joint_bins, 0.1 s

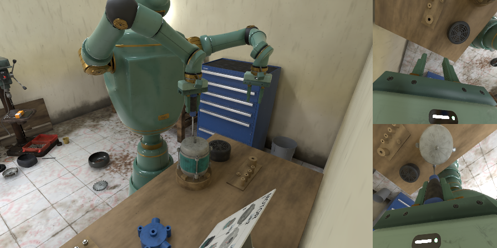R joints 130 -2 -117 110 139 -65 122, 313 45 309, 0 0 -100, -17 -98 0, 29. L joints 128 68 -125 118 129 -98 16, 391 337 312, 0 0 -100, -86 -50 0, 40. Torso joints 412. Base. Camera 971 -456 676, -72 52 -47, 58 82 1

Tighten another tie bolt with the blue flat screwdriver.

119 134 135 130 122 116 93 44 128 128 128 128 128 128 128 92 128 128 128 128
